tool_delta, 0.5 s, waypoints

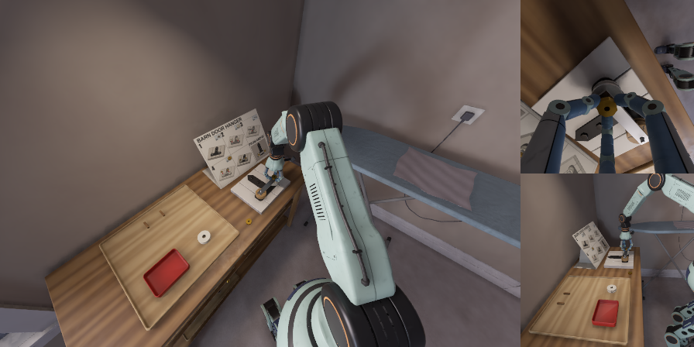R 74 709 594, 1 100 0, -33 0 -95, 23, tips 0 -20 146, 18 10 146, -17 9 146. Base. Camera 790, 0 75 66, 100 0 0

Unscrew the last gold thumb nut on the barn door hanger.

R500500500500500500510t500494499i503503501m495503500 B500500500
